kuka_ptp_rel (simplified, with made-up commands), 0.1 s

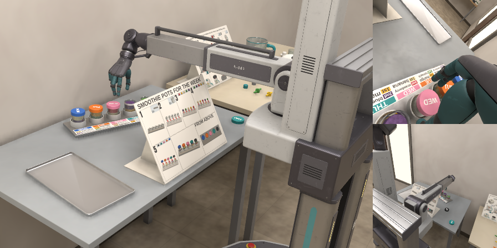R joints -2 88 268 37 -94 -97, 763 134 141, 0 0 -100, -17 98 0, 68, tips 15 6 122, 24 89 123, 6 89 123, -9 32 78, -18 32 70. Torso joints 711. Base. Camera -546 1528 914, 51 -74 -44, -80 -59 6

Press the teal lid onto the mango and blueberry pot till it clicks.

PTP_REL {A1 1.03, A2 0.00, A3 -10.6, A4 -0.10, A5 -0.61, A6 -0.83}
GRIP(68.0)
